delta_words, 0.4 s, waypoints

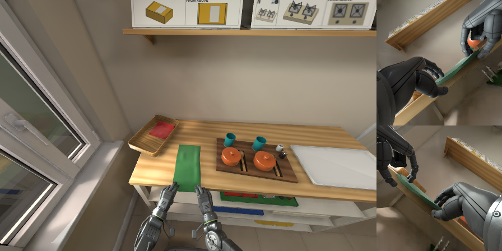R 48 670 252, -20 58 79, -14 -82 56, 16, tips 13 26 105, 20 55 106, 6 55 105, -8 34 56, -18 33 50. L -64 673 260, 31 58 76, -22 82 -54, 27, tips 13 -21 105, 21 -57 106, 6 -63 105, -8 -34 55, -18 -32 50. Base. Head 4 42. Camera 1528, 0 67 74, 100 0 0

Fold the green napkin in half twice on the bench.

R up 6 away 3 tipaway 0 close 15t500506500i500489500m500491500r500500500l501500500 L right 2 up 6 away 2 tipaway 0 close 15t500494500i499508500m500508500r500500500l500500500
